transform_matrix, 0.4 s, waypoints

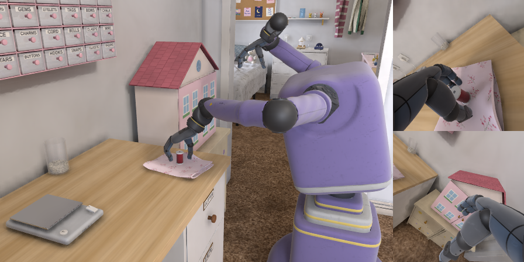R 414 9 303, 0 0 -100, 100 0 0, 83, tips 17 -11 104, 26 92 107, 7 92 107. L 558 447 39, 0 1 -100, -88 -47 0, 50, tips 17 -7 106, 26 -73 106, 7 -73 106. Camera 109 1411 507, 35 -88 -33, -93 -37 -1
right matrix: 0.000 1.000 -0.001 0.414 1.000 0.000 -0.002 0.009 -0.002 -0.001 -1.000 0.303; gripper: 0.083; thumb: 0.017 -0.011 0.104; index: 0.026 0.092 0.107; middle: 0.007 0.092 0.107
left matrix: 0.475 -0.880 -0.002 0.558 -0.880 -0.475 0.010 0.447 -0.010 -0.003 -1.000 0.039; gripper: 0.050; thumb: 0.017 -0.007 0.106; index: 0.026 -0.073 0.106; middle: 0.007 -0.073 0.106

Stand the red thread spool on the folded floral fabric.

right matrix: 0.000 1.000 0.000 0.414 1.000 0.000 -0.001 0.009 -0.001 0.000 -1.000 0.303
left matrix: 0.475 -0.880 -0.002 0.559 -0.880 -0.475 0.010 0.447 -0.010 -0.003 -1.000 0.099
